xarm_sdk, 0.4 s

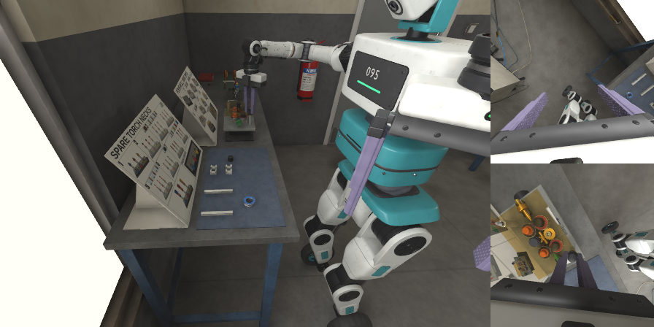R 382 -434 143, 0 0 -100, -72 70 0, 22. L 307 378 323, 0 0 -100, 76 -65 0, 128. Base. Camera 532 523 542, -11 -80 -59, -99 13 1
right.set_servo_cartesian([382.2, -433.6, 143.5, 180.0, 0.1, -134.1])
right.set_gripper_position(144)
left.set_servo_cartesian([306.7, 377.6, 322.6, -180.0, -0.1, 49.3])
left.set_gripper_position(850)
base.move(0.0, 0.0, 0.0)

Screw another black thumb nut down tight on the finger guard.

right.set_servo_cartesian([382.0, -433.9, 144.4, 180.0, 0.0, -134.5])
right.set_gripper_position(244)
left.set_servo_cartesian([306.3, 377.6, 322.7, -180.0, -0.2, 49.2])
